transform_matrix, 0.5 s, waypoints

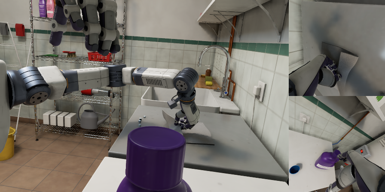R 537 72 1220, 0 0 -100, 100 0 0, 96, tips 15 -12 123, 21 106 124, 4 106 125, -13 107 122, -28 104 102. L 363 675 896, -68 30 -67, -74 -32 60, 1, tips 17 -39 123, 20 -55 125, 4 -55 124, -12 -50 122, -27 -52 110. Base. Camera 803 -118 1228, -60 76 -24, 77 63 7
right matrix: 0.000 1.000 0.000 0.537 1.000 0.000 0.000 0.072 0.000 0.000 -1.000 1.220; gripper: 0.096; thumb: 0.015 -0.012 0.123; index: 0.021 0.106 0.124; middle: 0.004 0.106 0.125; ring: -0.013 0.107 0.122; little: -0.028 0.104 0.102
left matrix: 0.036 -0.737 -0.675 0.363 -0.900 -0.317 0.298 0.675 -0.434 0.597 -0.675 0.896; gripper: 0.001; thumb: 0.017 -0.039 0.123; index: 0.020 -0.055 0.125; middle: 0.004 -0.055 0.124; ring: -0.012 -0.050 0.122; little: -0.027 -0.052 0.110
base: 0.000 0.000 0.000

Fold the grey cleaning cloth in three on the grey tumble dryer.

right matrix: 0.000 1.000 0.000 0.537 1.000 0.000 0.000 0.072 0.000 0.000 -1.000 1.219
left matrix: -0.034 -0.755 -0.655 0.369 -0.896 -0.267 0.354 0.677 -0.442 0.599 -0.667 0.888; gripper: 0.000; thumb: 0.018 -0.057 0.116; index: 0.020 -0.045 0.121; middle: 0.005 -0.050 0.122; ring: -0.012 -0.051 0.122
